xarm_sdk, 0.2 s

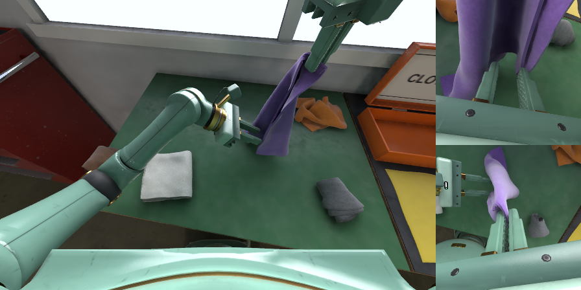R 437 -169 1129, 11 -2 -99, 37 -93 6, 4. L 438 -108 912, -3 -86 -50, -100 4 0, 27. Base. Head 0 57. Camera 170 0 1279, 54 0 -84, 0 -100 0
right.set_servo_cartesian([437.1, -169.5, 1129.3, 176.7, -5.3, 22.1])
right.set_gripper_position(34)
left.set_servo_cartesian([438.1, -108.0, 912.3, -179.5, -59.7, -92.5])
left.set_gripper_position(206)
base.move(0.0, 0.0, 0.0)
head.move(0.1, 57.2)

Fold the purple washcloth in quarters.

right.set_servo_cartesian([436.9, -169.4, 1129.6, 176.7, -5.3, 21.9])
right.set_gripper_position(15)
left.set_servo_cartesian([428.6, -114.1, 911.8, -179.3, -59.8, -92.5])
left.set_gripper_position(253)
base.move(-0.1, 0.0, 0.0)
head.move(0.2, 57.1)
